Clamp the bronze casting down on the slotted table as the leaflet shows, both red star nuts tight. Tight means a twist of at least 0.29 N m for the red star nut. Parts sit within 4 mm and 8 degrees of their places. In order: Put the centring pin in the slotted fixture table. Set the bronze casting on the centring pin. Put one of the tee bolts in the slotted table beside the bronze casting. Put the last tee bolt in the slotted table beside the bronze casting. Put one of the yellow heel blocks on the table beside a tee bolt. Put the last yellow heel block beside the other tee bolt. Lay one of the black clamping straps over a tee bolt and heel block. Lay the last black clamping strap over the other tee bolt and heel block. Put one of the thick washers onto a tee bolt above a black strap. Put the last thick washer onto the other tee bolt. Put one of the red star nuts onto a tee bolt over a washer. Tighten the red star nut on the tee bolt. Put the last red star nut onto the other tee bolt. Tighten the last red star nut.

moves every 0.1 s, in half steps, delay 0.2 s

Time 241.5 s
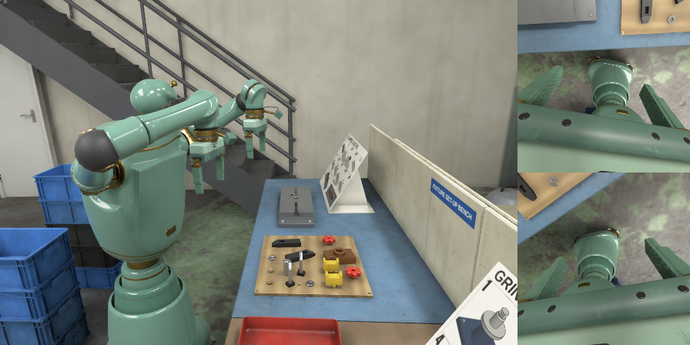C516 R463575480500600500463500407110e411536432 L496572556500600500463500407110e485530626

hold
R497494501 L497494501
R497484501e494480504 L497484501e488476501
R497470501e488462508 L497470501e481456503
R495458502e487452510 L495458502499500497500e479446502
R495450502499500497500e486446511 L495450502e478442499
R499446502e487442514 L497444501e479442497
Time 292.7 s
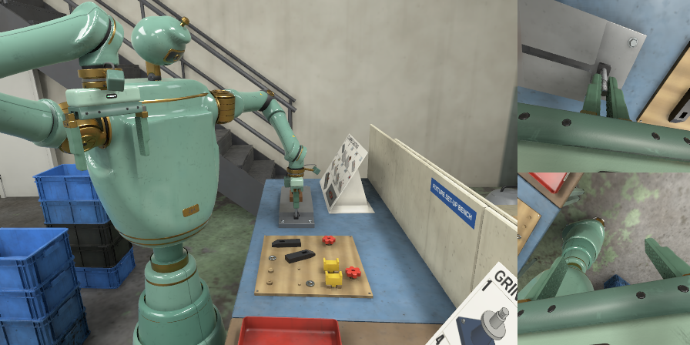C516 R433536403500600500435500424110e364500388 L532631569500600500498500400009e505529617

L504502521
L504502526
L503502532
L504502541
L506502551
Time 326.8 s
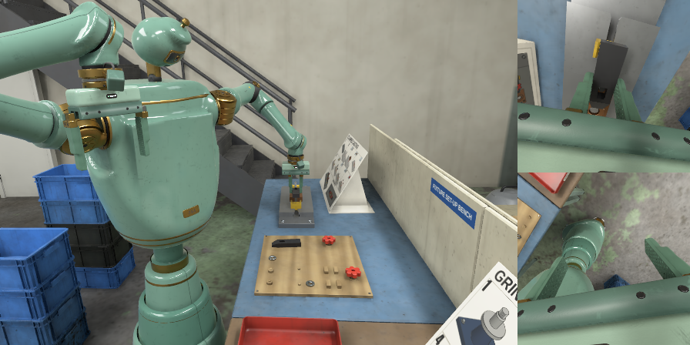C516 R433536403500600500435500424110e365500388 L534624593500600500400500510030e491520624

L498508499
L498508499
L500508500
L500508500
L500508500
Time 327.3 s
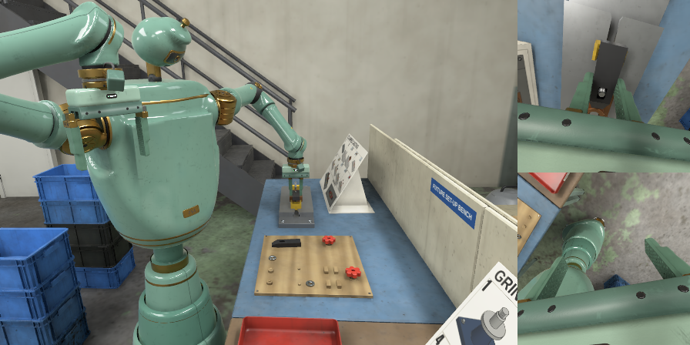C516 R433536403500600500435500424110e365500388 L534627593500600500400500510030e493521623

L500508500
L500508500
L498508499
L498506499
L499504502
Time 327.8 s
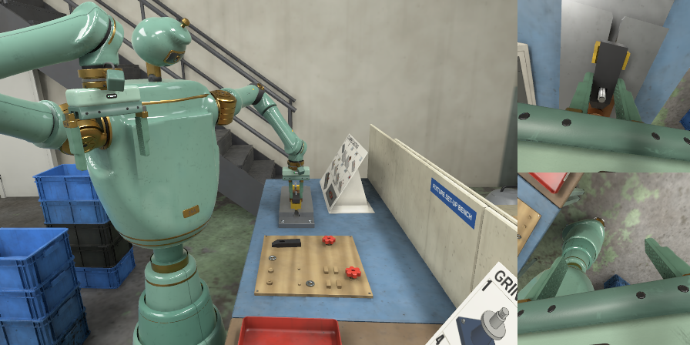C516 R433536403500600500435500424110e365500388 L535630593500600500400500510030e495522622

L499502502
hold
hold
L500498500
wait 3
L500500500500500500520
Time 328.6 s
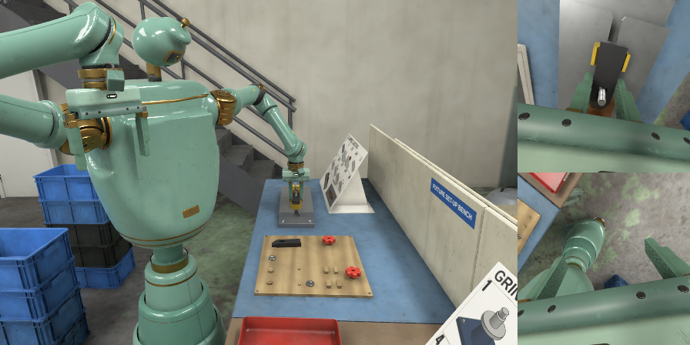C516 R433536403500600500435500424110e365500388 L535631593500600500400500510030e496522622

hold
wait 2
L499498502
L497486501
L497472501
L497458497500490500500
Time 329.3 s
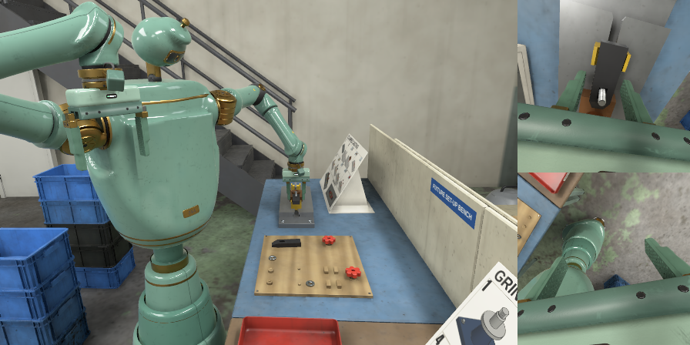C516 R433536403500600500435500424110e365500388 L535631593500600500400500510050e496522622

L496452489500480500500
L495468467500468500500
L494494440500458500500e521510492
L490510414500446500500e544524485
L486514399500438500500e559528476
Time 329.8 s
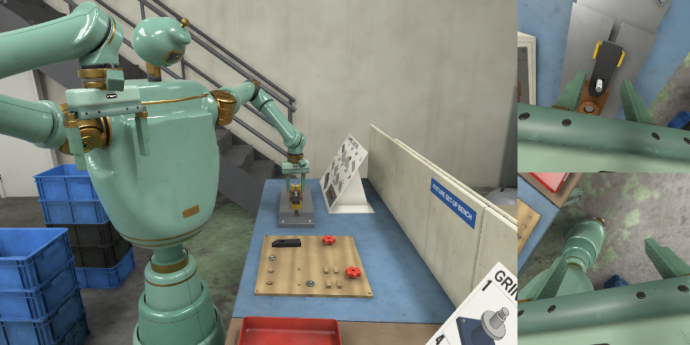C516 R433536403500600500435500424110e365500388 L534622590500600500400500496050e491518623

L485514391500434500500e569530467
L485516391500432500500
L487514391500432500500
L487516391500432500500
L483518392497432501500
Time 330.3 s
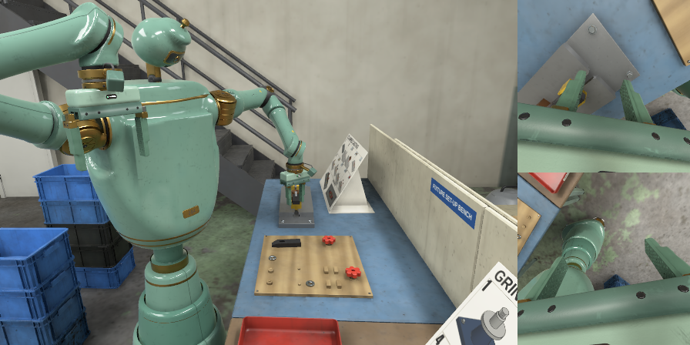C516 R433536403500600500435500424110e365501388 L531626564500600501417500444050e507526616

L482514393498432499500
L471512397500432500500e565536418
L461514401500434500500
L456518412498442499500
L454522427497454501500
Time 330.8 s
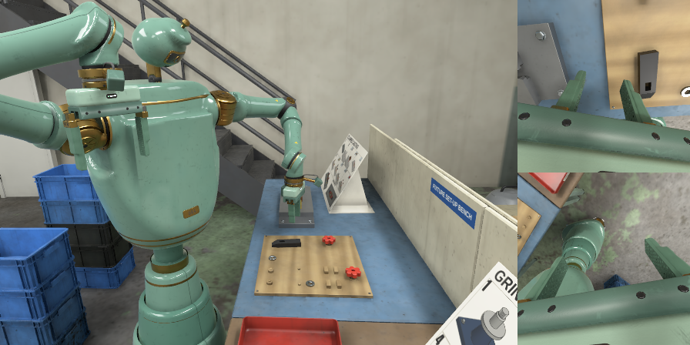C516 R433536403500600500435500424110e365500388 L526630536500600501465501406050e527537597

L467526452497472501500
L484528477
L496520494500498500500
L500508500
hold
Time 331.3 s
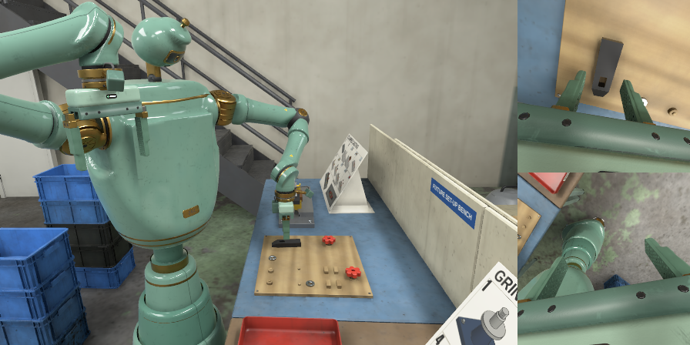C516 R433536403500600500435500424110e365500388 L518636519500600500499500400050e535546580

hold
hold
hold
L498508499
L496518498
L498524499
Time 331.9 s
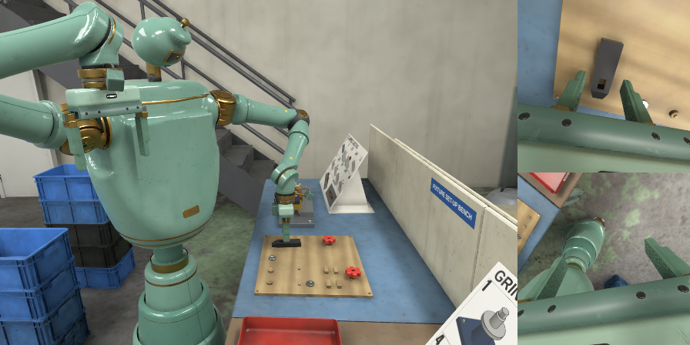C516 R433536403500600500435500424110e365500388 L518637519500600500499500400050e535546580

L500526500
L500522500
L500514500
L500506500
hold
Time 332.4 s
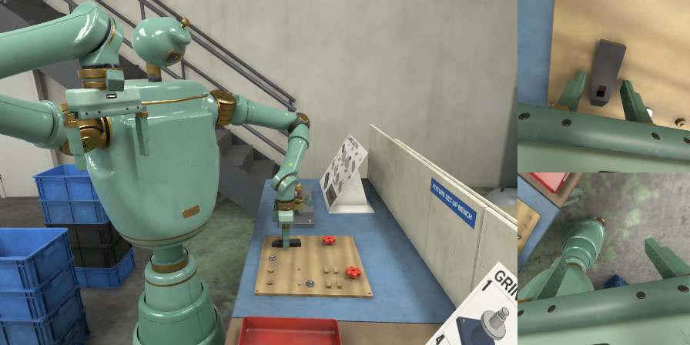C516 R433536403500600500435500424110e365500388 L517643519500600500499500400050e535550577

hold
L500500500500500500460
L500500500500500500460
L500498500500500500461
hold
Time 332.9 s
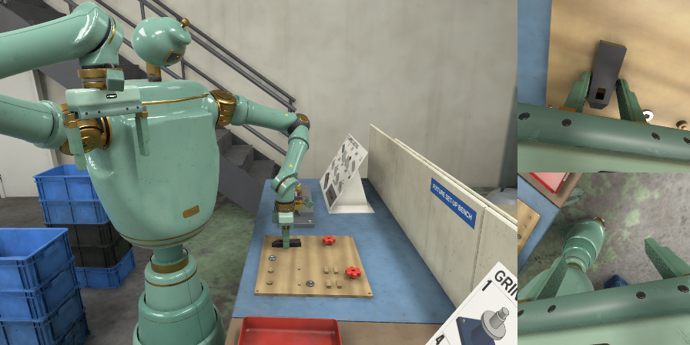C516 R433536403500600500435500424110e365500388 L518644519500600500499500400030e535550577

L499496502
L499482502
L500464500500496500500
L502438501500484500500
L507420510500474500500
L521430531500470500500
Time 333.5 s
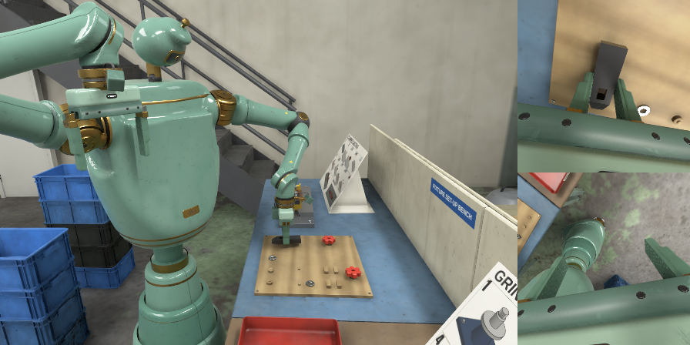C516 R433536403500600500435500424110e365500388 L518639519500600500501500400030e535548578

L536454556500468500500
L547474576500466500500
L550482590500464500500
L539484599500462500500
L529482603501462498500
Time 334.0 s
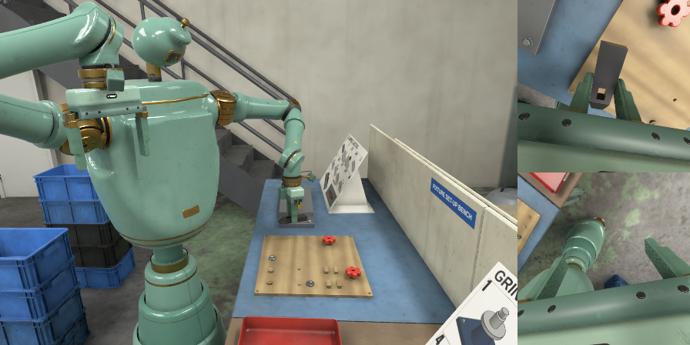C516 R433536403500600500435500424110e365500388 L526626532499600500530500405030e529538594

L519484605501462498500
L512486606500462500500e424464562
L509486607502464501500e420468556
L511484608502464501500e422470548
L511484608501462498500e426470537
